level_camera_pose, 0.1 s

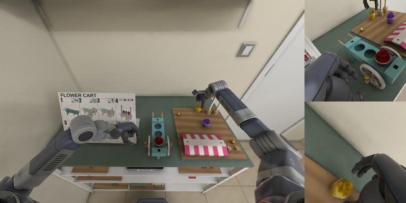R 346 517 566, 12 99 -1, 1 1 100, 58, tips 15 10 125, 24 83 125, 6 83 125, -10 40 66, -21 39 60. L -81 472 256, 36 91 -18, -43 0 -90, 14, tips 15 -26 124, 15 -68 126, 7 -44 74, -10 -40 66, -22 -40 59. Base. Head 0 41. Camera 609, 0 66 75, 100 0 0
R586629392512599499501501600058t500500500i500500500m500500500r500500500l500500500 L480618314536591482457500410014t500500500i500500500m500500500r500500500l500500500 B500500500 E500500

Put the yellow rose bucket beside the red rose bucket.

R587630392512599499501500600058 L480618314536591482457500410015m499500500
